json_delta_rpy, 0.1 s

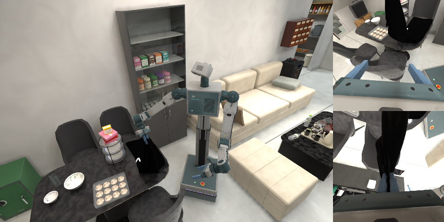R 553 -389 1212, 35 43 -83, -89 44 -15, 7. L 665 27 1100, 1 -83 -56, -94 19 -29, 110. Camera 1448 114 2162, -79 -28 -55, -28 96 -8

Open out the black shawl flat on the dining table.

{"right": {"position": {"x": 4.5, "y": 8.0, "z": -2.3}, "rotation": {"roll": 0.3, "pitch": -0.3, "yaw": 0.5}, "grip": 0.04}, "left": {"position": {"x": 0.4, "y": 0.3, "z": -0.2}}}
